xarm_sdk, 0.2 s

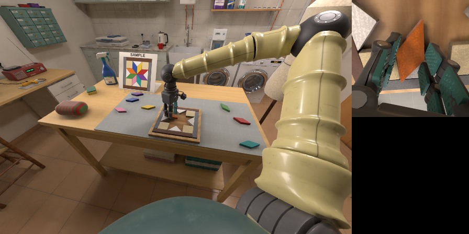R 636 -207 923, 1 1 -100, -57 82 1, 36. Base. Head -22 41. Camera 128 -32 1362, 70 -28 -66, -38 -93 0
arm.set_servo_cartesian([636.3, -207.1, 923.5, 179.7, 0.6, -145.2])
arm.set_gripper_position(276)
base.move(0.0, 0.0, 0.0)
head.move(-22.2, 41.3)

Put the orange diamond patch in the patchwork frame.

arm.set_servo_cartesian([637.7, -207.0, 918.2, 179.7, 0.7, -145.1])
arm.set_gripper_position(240)
base.move(0.2, 0.0, 0.0)
